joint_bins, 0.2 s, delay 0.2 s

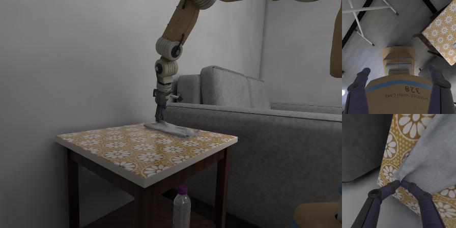R joints -53 134 -13 82 -21 1 56, 359 -712 538, 7 -47 -88, 36 84 -42, 0, tips 0 -4 147, 0 11 148. L joints 170 -11 -104 82 -67 71 -81, 284 -10 919, 0 0 -100, 0 -100 0, 126, tips 0 75 146, 0 -74 147. Torso joints 205. Camera 386 98 650, -9 -99 -11, -100 9 3

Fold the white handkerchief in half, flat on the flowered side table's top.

128 128 128 128 128 128 128 0 128 128 128 128 128 128 128 128 128 128 128 128 128 255 128 128 128 128 128 128 128
